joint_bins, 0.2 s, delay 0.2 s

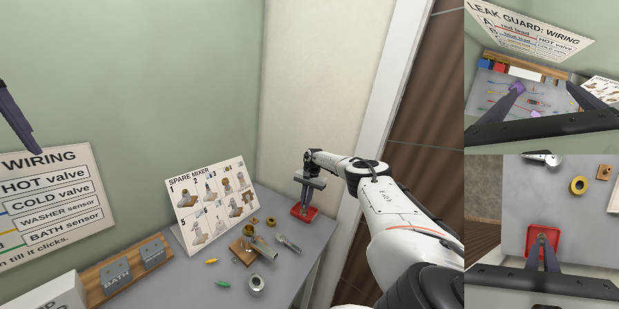R joints 97 77 -117 33 -72 80 -133, 328 -767 68, 0 0 -100, 100 -5 0, 10. L joints 124 7 -81 47 98 -106 65, 567 64 459, 31 -8 -95, 33 -93 19, 128. Torso joints 393. Base. Camera 135 -65 554, 66 -67 -33, -71 -70 0

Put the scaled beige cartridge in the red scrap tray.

127 127 128 127 129 128 127 99 128 128 128 128 128 128 128 255 128 128 128 128
